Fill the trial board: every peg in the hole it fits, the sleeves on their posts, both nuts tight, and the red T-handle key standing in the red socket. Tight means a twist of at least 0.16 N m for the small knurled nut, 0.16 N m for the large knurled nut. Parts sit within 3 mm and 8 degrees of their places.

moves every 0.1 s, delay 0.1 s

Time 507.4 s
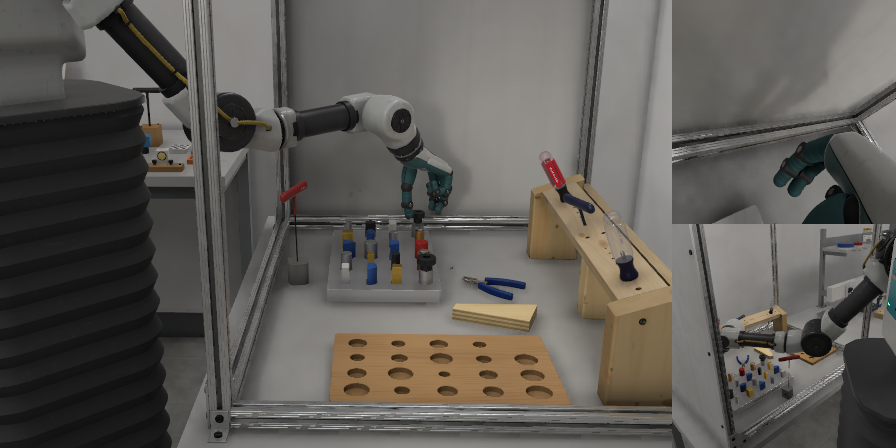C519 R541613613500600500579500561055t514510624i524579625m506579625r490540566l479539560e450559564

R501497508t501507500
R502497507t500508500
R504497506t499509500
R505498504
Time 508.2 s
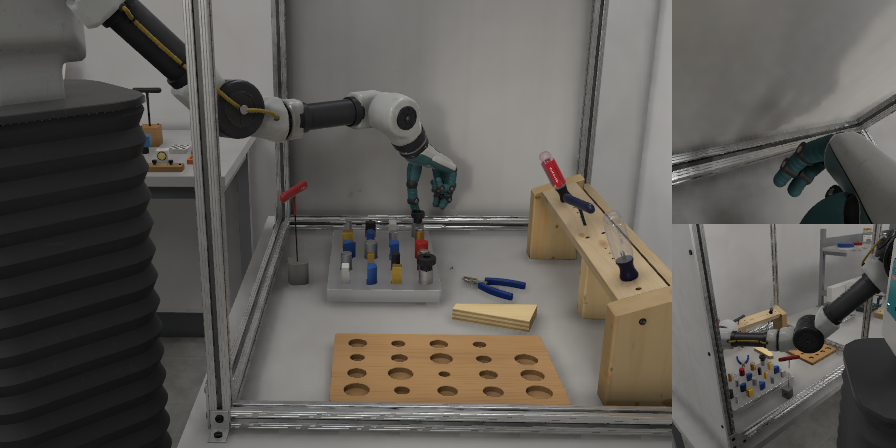C519 R544613618500600500580500561044t517520624i524579625m506579625r490540566l479539560e454554569

R506498497t496496500
R505499495t496495500
R504499494t497494500
R502499494t497493500
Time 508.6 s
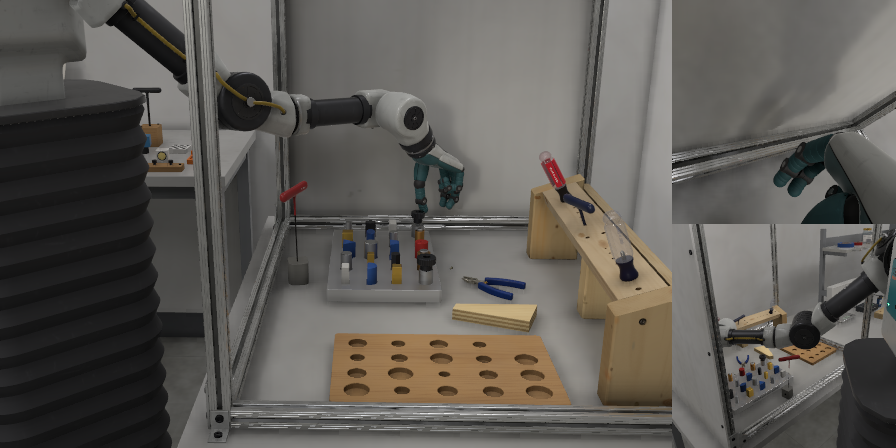C519 R547613616500600500580500561045t515520624i524579625m506579625r490540566l479539560e456552569

R500499493t497492500
R499499492t498492501
R498500492t499492501
R496500493t500491501
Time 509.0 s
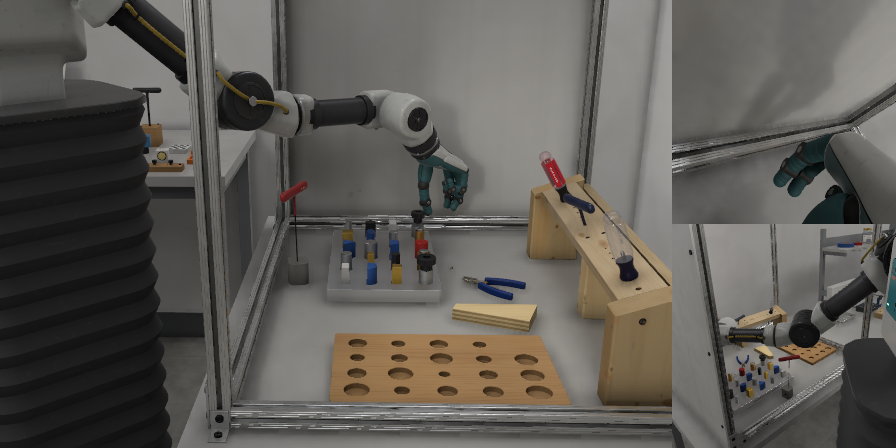C519 R549613614500600500579499561047t513518624i524579625m506579625r490540566l479539560e457552567

R494500493t501492500
R492499494t502493500
R492499495t503494500
R492499497t503497500
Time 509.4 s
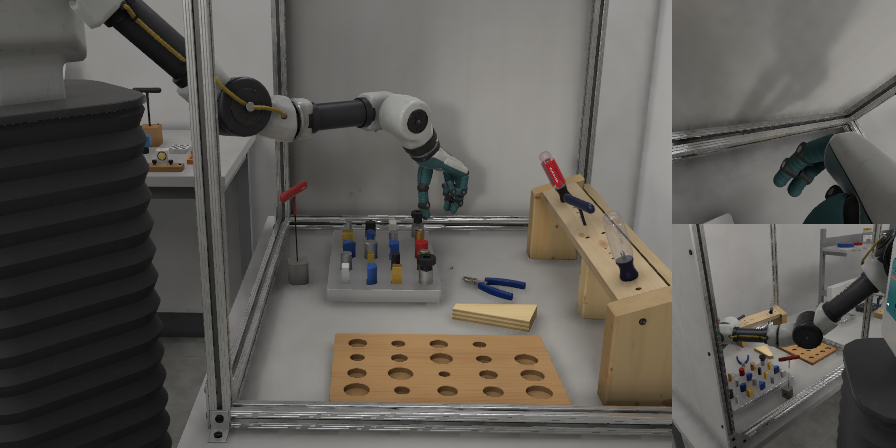C519 R547613611500600500579500561054t512511624i524579625m506579625r490540566l479539560e455555564

R492498498t504500500
R491498499
R492498500t504503501
R492498501t503504501
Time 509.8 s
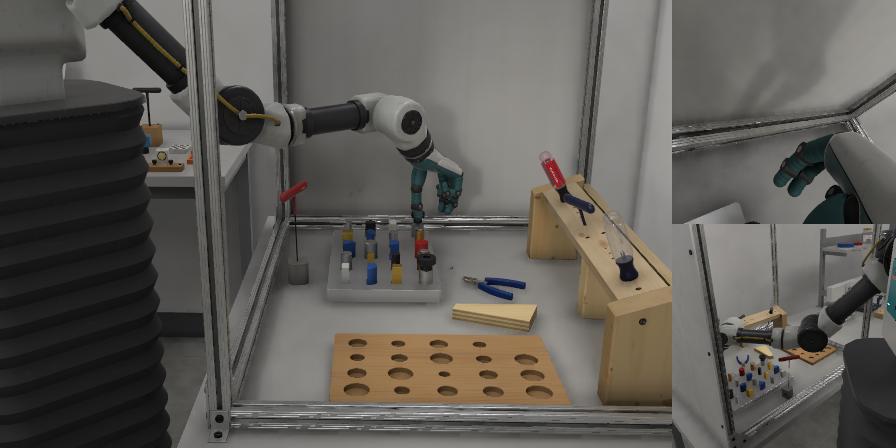C519 R544613610500600500579500561055t514509624i524579625m506579625r490540566l479539560e452558562

R492498502
R493498504t502505500
R493499505t503505500
R494498506t502506499
